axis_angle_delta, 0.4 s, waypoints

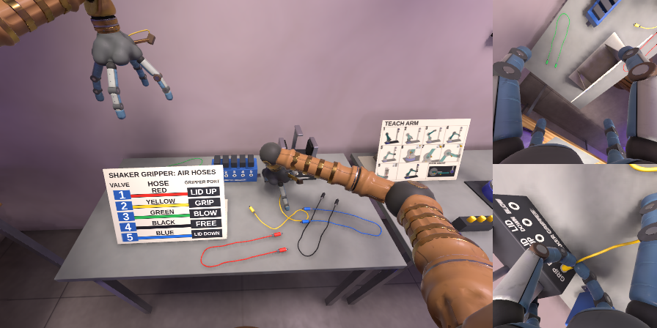R 763 -192 48, 34 -29 -89, 2 95 -30, 2, tips 0 -10 164, 138 0 164, 1 11 164, -137 1 164. L 765 336 477, 0 0 -100, 0 -100 0, 195, tips 0 110 179, 110 0 179, 0 -110 179, -110 0 179. Base. Camera 119 -2 783, 72 -3 -70, -4 -100 0

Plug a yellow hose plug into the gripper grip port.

right position: 0.6 0.0 0.0; rotation: 0.22 -0.97 0.05 0.3; gripper: 0.0; thumb: 0.0 0.3 -0.1; index: -0.1 0.0 0.1; middle: -0.1 -0.5 -0.3; ring: 0.0 0.0 0.0
left position: 0.1 0.0 0.0
base: 0.1 0.0 0.1
